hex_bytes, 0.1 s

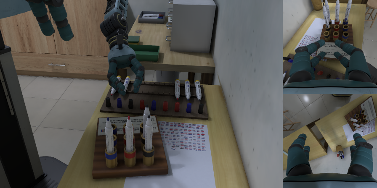R -151 104 292, 0 100 0, 55 0 84, 112, tips 19 -66 131, 19 66 131, -19 66 131, -19 -66 131. L -35 363 647, 23 57 -79, -97 12 -20, 23, tips 19 19 131, 19 -20 131, -19 -20 131, -19 19 131. Base. Camera 1241, 0 51 86, 100 0 0

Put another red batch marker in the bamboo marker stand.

8008008008008008000008008008008008008008008008008008008007538317717AA6DE84ACBF800800800800800800800800800800800800800800800
